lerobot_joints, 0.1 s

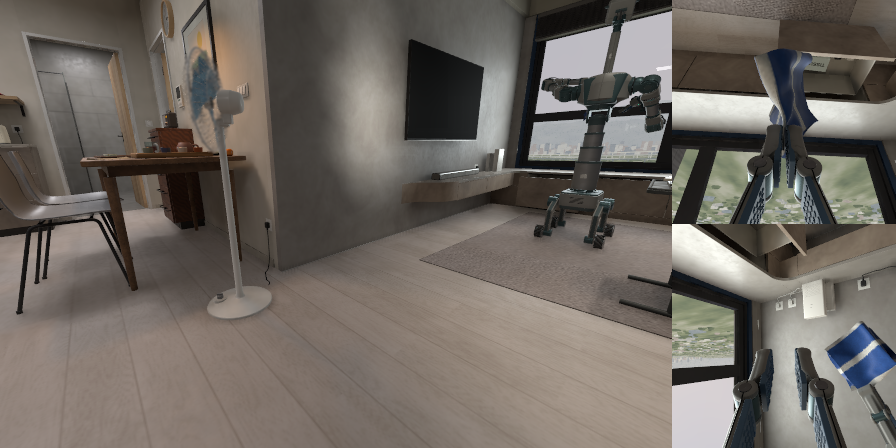R joints 34 11 -7 122 57 -97 -17, 494 -73 1051, 41 73 -54, -87 50 1, 19. L joints 124 42 -103 124 88 -81 84, 455 142 1108, 44 2 -90, -5 100 0, 2. Torso joints 352. Base. Camera -3061 -476 788, 61 74 -26, 77 -64 -2
{"right_j1.pos": 33.7, "right_j2.pos": 11.2, "right_j3.pos": -7.2, "right_j4.pos": 121.9, "right_j5.pos": 57.2, "right_j6.pos": -97.2, "right_j7.pos": -17.2, "right_grip.pos": 19, "left_j1.pos": 123.8, "left_j2.pos": 42.3, "left_j3.pos": -102.8, "left_j4.pos": 124.0, "left_j5.pos": 88.1, "left_j6.pos": -81.2, "left_j7.pos": 84.0, "left_grip.pos": 3, "t1.pos": 351.7, "forward.pos": 0.0, "left.pos": 0.0, "turn_left.pos": 0.0}

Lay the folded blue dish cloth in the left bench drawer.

{"right_j1.pos": 33.8, "right_j2.pos": 11.2, "right_j3.pos": -7.3, "right_j4.pos": 121.5, "right_j5.pos": 57.1, "right_j6.pos": -97.1, "right_j7.pos": -17.3, "right_grip.pos": 19, "left_j1.pos": 123.6, "left_j2.pos": 42.3, "left_j3.pos": -102.8, "left_j4.pos": 123.7, "left_j5.pos": 88.1, "left_j6.pos": -81.1, "left_j7.pos": 83.6, "left_grip.pos": 0, "t1.pos": 351.6, "forward.pos": 26.2, "left.pos": 0.9, "turn_left.pos": 0.1}
